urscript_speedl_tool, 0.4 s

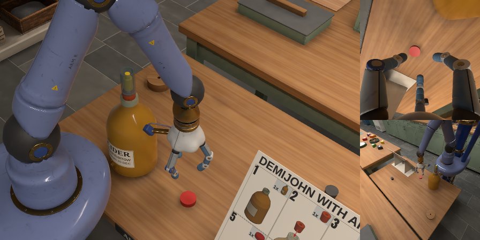R 30 953 784, 0 100 1, 60 -1 80, 62, tips 0 -39 146, 34 19 147, -33 20 147. Base. Camera 1080, 1 71 70, 100 -2 0

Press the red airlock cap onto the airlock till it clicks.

speedl(in_tool([-0.043, -0.010, 0.096, 0.00, 0.00, 0.00]), a=5)
rq_move(144)
set_thumb([0.000, 0.000, 0.000])
set_index([0.000, 0.000, 0.000])
set_middle([0.000, 0.000, 0.000])
set_base([0.000, 0.000, 0.000])
